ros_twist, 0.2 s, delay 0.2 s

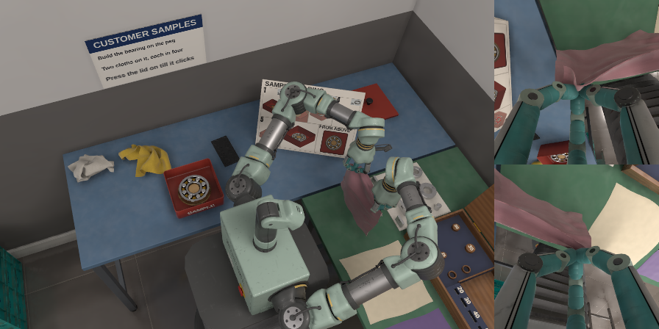R 470 36 246, 0 0 -100, -11 -99 0, 0, tips 0 -7 144, 5 2 144, -6 2 142. L 473 205 245, 0 0 -100, 24 -97 0, 0, tips 0 11 144, 6 -3 142, -6 -2 143. Base. Camera -200 -418 1560, 20 50 -84, 93 -36 1

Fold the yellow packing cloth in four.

right_twist: {linear: {x: -0.106, y: -0.008, z: -0.012}, angular: {x: 0.00, y: -0.01, z: -0.20}}
right_gripper: {position: 0.005}
right_thumb: {thumb_x: 0.000, thumb_y: 0.000, thumb_z: 0.000}
right_index: {index_x: 0.000, index_y: 0.000, index_z: 0.000}
right_middle: {middle_x: 0.000, middle_y: 0.000, middle_z: 0.000}
left_twist: {linear: {x: -0.110, y: -0.005, z: -0.008}, angular: {x: 0.00, y: 0.00, z: 0.00}}
left_gripper: {position: 0.002}
left_thumb: {thumb_x: 0.000, thumb_y: 0.000, thumb_z: 0.000}
left_index: {index_x: 0.000, index_y: 0.000, index_z: 0.000}
left_middle: {middle_x: 0.000, middle_y: 0.000, middle_z: 0.000}
cmd_vel: {linear: {x: 0.000, y: 0.000}, angular: {z: 0.00}}
